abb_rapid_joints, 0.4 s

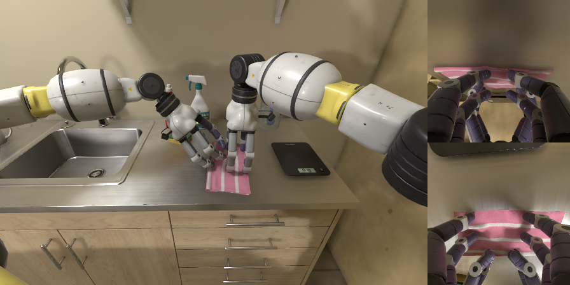R joints 102 -14 -95 42 -75 93 37, 785 183 935, -1 3 -100, -95 -33 0, 119, tips 30 -72 235, 29 73 234, -29 71 235, -29 -71 235. L joints 103 58 -99 101 -60 56 54, 751 260 952, 19 -62 -76, 95 30 0, 38, tips 29 32 235, 29 -32 235, -29 -32 235, -29 32 235. Torso joints 521. Camera 154 33 1408, 79 31 -53, 37 -93 0
T_ROB_R: MoveAbsJ [101.9,-14.2,-94.6,41.7,-75.2,92.5,36.9], vmax, fine, tool0;
T_ROB_R: g_MoveTo 119.2;
T_ROB_R: Set_thumb [29.8,-72.2,235.0];
T_ROB_R: Set_index [29.5,72.5,234.1];
T_ROB_R: Set_middle [-29.5,70.6,234.9];
T_ROB_R: Set_ring [-29.5,-70.6,234.9];
T_ROB_L: MoveAbsJ [103.0,57.6,-99.2,101.5,-60.2,55.7,54.0], vmax, fine, tool0;
T_ROB_L: g_MoveTo 37.5;
T_ROB_L: Set_thumb [29.2,31.5,234.8];
T_ROB_L: Set_index [29.5,-31.6,234.8];
T_ROB_L: Set_middle [-29.5,-32.0,234.7];
T_ROB_L: Set_ring [-29.5,32.3,234.7];
Set_torso [521.3];

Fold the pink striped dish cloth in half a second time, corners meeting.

T_ROB_R: MoveAbsJ [101.6,-14.0,-94.5,41.9,-75.2,92.2,36.9], vmax, fine, tool0;
T_ROB_R: g_MoveTo 116.7;
T_ROB_R: Set_thumb [30.0,-71.2,235.1];
T_ROB_R: Set_index [29.5,71.4,234.4];
T_ROB_R: Set_middle [-29.5,71.1,234.9];
T_ROB_R: Set_ring [-29.5,-70.5,235.0];
T_ROB_L: MoveAbsJ [102.9,58.0,-98.9,101.6,-59.9,55.5,53.6], vmax, fine, tool0;
T_ROB_L: g_MoveTo 38.8;
T_ROB_L: Set_thumb [29.2,31.5,234.9];
T_ROB_L: Set_index [29.5,-33.2,234.8];
T_ROB_L: Set_middle [-29.5,-31.8,234.8];
